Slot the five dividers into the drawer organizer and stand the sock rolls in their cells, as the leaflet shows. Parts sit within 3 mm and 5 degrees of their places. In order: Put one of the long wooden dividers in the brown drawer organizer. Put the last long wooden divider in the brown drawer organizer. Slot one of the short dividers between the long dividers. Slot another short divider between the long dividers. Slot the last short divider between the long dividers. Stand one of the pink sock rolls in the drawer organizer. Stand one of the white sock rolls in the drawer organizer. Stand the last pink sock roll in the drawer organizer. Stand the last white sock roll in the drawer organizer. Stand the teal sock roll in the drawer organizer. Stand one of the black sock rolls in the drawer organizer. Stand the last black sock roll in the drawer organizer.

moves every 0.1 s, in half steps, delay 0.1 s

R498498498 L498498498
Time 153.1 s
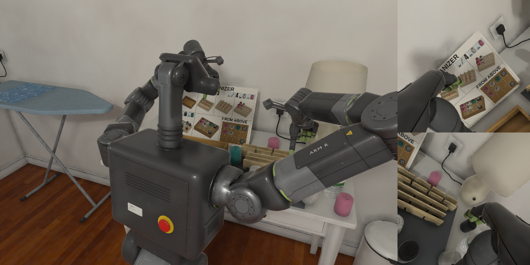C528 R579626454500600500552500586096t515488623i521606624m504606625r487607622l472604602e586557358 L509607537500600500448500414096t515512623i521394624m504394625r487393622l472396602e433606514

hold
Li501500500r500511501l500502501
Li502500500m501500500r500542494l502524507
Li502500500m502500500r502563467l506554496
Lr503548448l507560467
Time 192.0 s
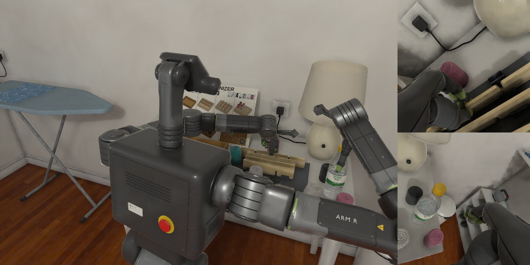C528 R612626425499600500588501548096t515488623i521606624m504606625r487607622l472604602e602615345 L575673511500600500462500408000t515462625i524448626m507447626r490460566l479461560e485620492

Lt503479491i497512495m499510494r500500497l500500497
Lt502485494i498508497m499507496l501500497
Lt502484493i498509496m499507496r500500497
Lt502481492i497511496m499508496r500500497l501499497
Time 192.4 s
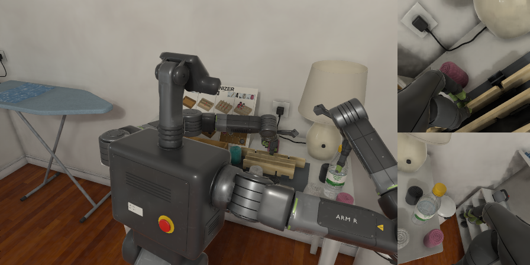C528 R613626425499600500588501548096t515488623i521606624m504606625r487607622l472604602e602615345 L575673511500600500462500408000t516458623i523450625m506449624r490460563l479461557e485620492

Lt502480491i497511495m499509495
Lt502478490i497512495r500500497l500500498
Lt503475488i496513494m499510494l500500498
Lt503472485i495514493m499511493r500499497l500500498
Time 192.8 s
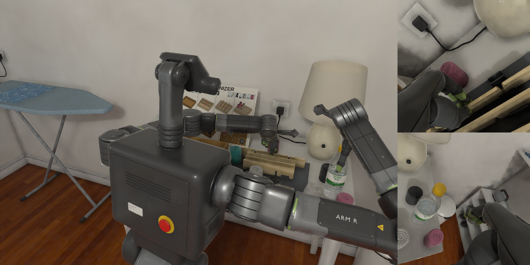C528 R612626425499600500588501548096t515488623i521606624m504606625r487607622l472604602e602615345 L575673511500600500462500408000t516458623i524451625m506450624r490460560l479460554e485620492

Lt503471484i496515492m498512493l500499498
Lt502478489i498512494m497508495
Lt502477489r499499499l500499499
Lt503473486i497514494m499511494
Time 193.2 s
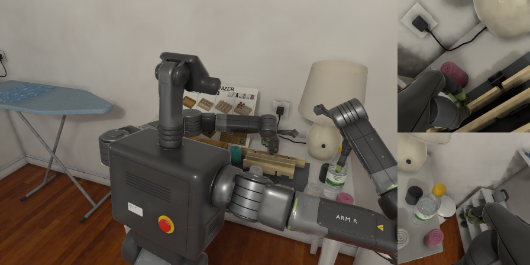C528 R613626425499600500588501548096t515488623i521606624m504606625r487607622l472604602e602615345 L575673511500600500462500408000t515457623i522451625m506450624r490459557l479459552e485620492

L496490500t503479490i498511495m500508496r500499499l500499499
L496482500t503480491r500499499
L498470500
L500462500t502477489i497512495m500509495r500499499
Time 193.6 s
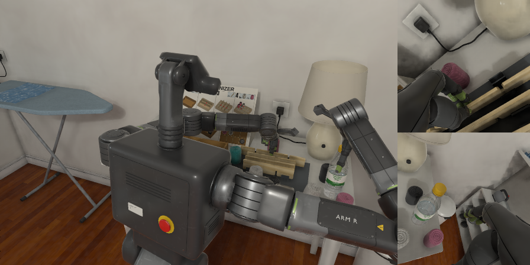C528 R612626425499600500588501548096t515488623i521606624m504606625r487607622l472604602e602615345 L575671511500600500462500408000t516458623i523451625m506450624r490458556l478458551e485620492

L498458500t503474486i496513494m499510494
L496460500t502480491i498509496m499507496
L496458500
L496458500
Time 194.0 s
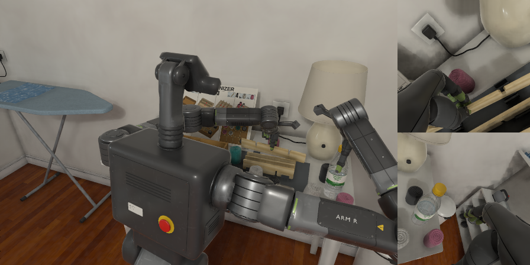C528 R612626425499600500588501548096t515488623i521606624m504606625r487607622l472604602e602615345 L575663511500600500462500408000t515457623i522451625m506450624r490457556l478458551e485616493

L494460501m499508496
L494460501
L492462501t502479490e500474500
L494466499t503478490i497509496m499509496
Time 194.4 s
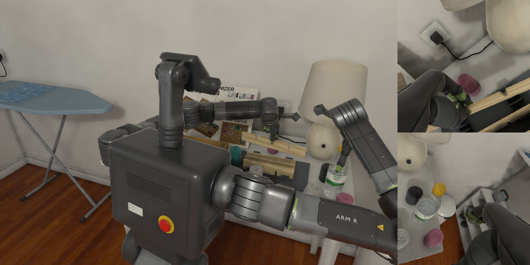C528 R612626425499600500588501548096t515488623i521606624m504606625r487607622l472604602e602615345 L575655511500600500462500408000t515458623i524452625m506450624r490457556l478458551e485612493

L494472499
L496482498t503477489m500510495
L496488500
hold
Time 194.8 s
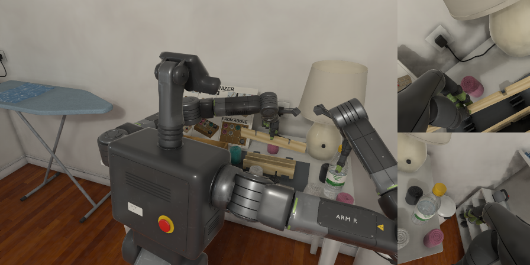C528 R612626425499600500588501548096t515488623i521606624m504606625r487607622l472604602e602615345 L574650511500600500462500408000t514458623i523452625m505450624r490457556l478458551e484608494

hold
Lt504476488i497510495
L496496500t504475487m500510494
L484496500t504474487i497511495
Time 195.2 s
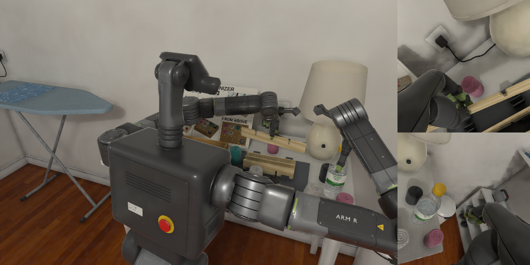C528 R612626425499600500588501548096t515488623i521606624m504606625r487607622l472604602e602615345 L574650511500600500462500408000t515458623i523452624m505450624r490457556l478458551e484608494

L470494499498498500500t504473487
L454490501496496500500t503473486e467488526
L444488500t503472485m497510494
L436488501496498502500t503470484i494510495m497511494e451480533
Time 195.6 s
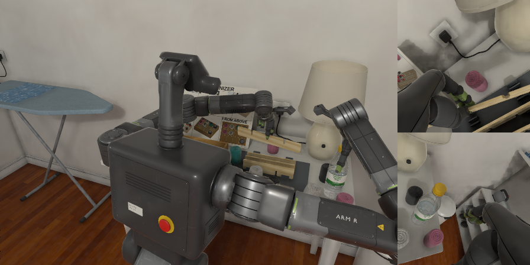C528 R613626425499600500588501548096t515488623i521606624m504606625r487607622l472604602e602615345 L567649511500600499463499407000t516457623i526454624m508450624r490457556l478458551e480607497

L436490501494496503500t504470484
L436490503494496503500i494511495
L438492501494496503500t506470484i494511494m501513492
L436496501
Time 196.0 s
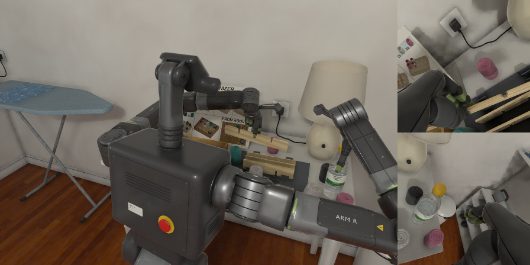C528 R612626425499600500588501548096t515488623i521606624m504606625r487607622l472604602e602615345 L554647512499600496465496406000t513458623i522453624m503450624r490457556l478458551e469605504

L436498501496498502500i497513493
L436498501496498502500e450498520
L436498503496496502500
L436496503496496502500
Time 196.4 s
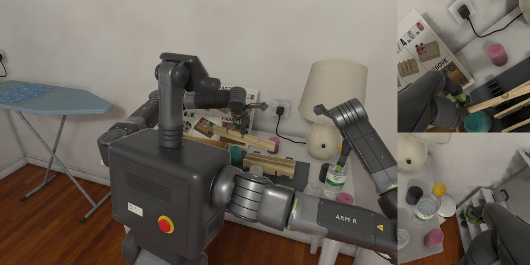C528 R612626425499600500588501548096t515488623i521606624m504606625r487607622l472604602e602615345 L541647512498600493467493406000t514458623i523454624m505450624r490457556l478458551e457606509

L438498501496498500500
L438498501496498500500
L436500501496498502500
L436498501496496502500e447496508
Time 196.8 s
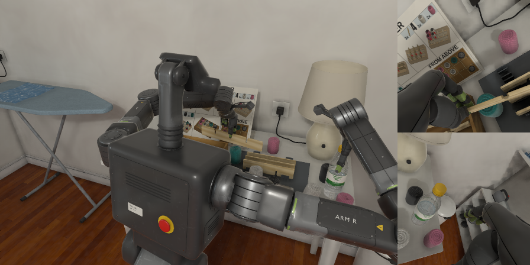C528 R612626425499600500588501548096t515488623i521606624m504606625r487607622l472604602e602615345 L528647512497600491469490405000t514458623i523454624m505450624r490457556l478458551e446606513

L436498501496496502500
L438498501496498502500
L438502501496498502500
L436500501496498500500
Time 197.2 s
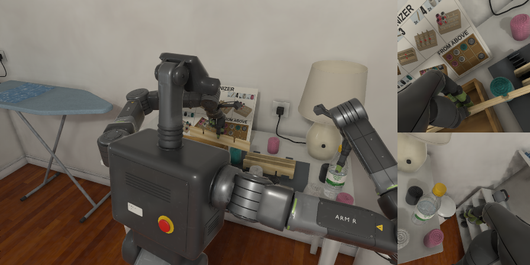C528 R612626425499600500588501548096t515488623i521606624m504606625r487607622l472604602e602615345 L514647513496599488471488405000t514458623i523454624m505450624r490457556l478458551e434606514

L436500503496498500500
L438502503
L438506503
L440510501e441502490
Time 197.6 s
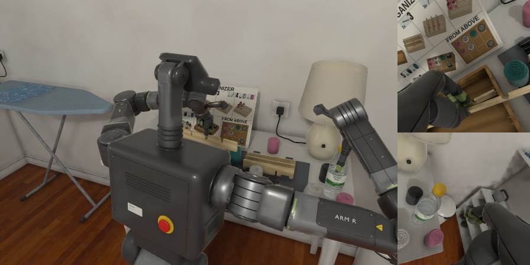C528 R612626425499600500588501548096t515488623i521606624m504606625r487607622l472604602e602615345 L501648513496599486473486405000t514457623i523454624m505450624r490457556l478458551e421608513

L438514501
L440518501
L440522501
L444522500
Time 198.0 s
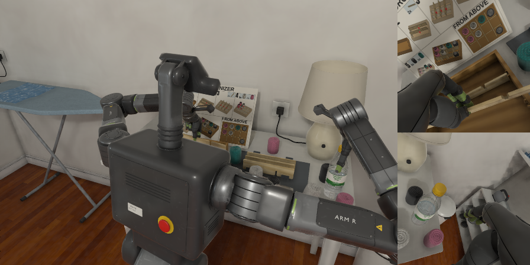C528 R612626425499600500588501548096t515488623i521606624m504606625r487607622l472604602e602615345 L489652513496599486472486405000t514457623i523454624m505450624r490457556l478458551e408610511

L452520501
L462516502
L474508501
L486502500
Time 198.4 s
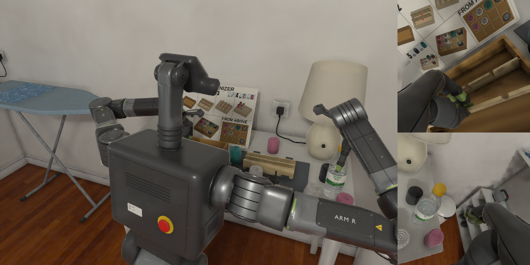C528 R612626425499600500588501548096t515488623i521606624m504606625r487607622l472604602e602615345 L480656514496599486472486405000t514457623i523454624m505450624r490457556l478458551e397612507

hold
hold
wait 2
L498500500498498500500
hold
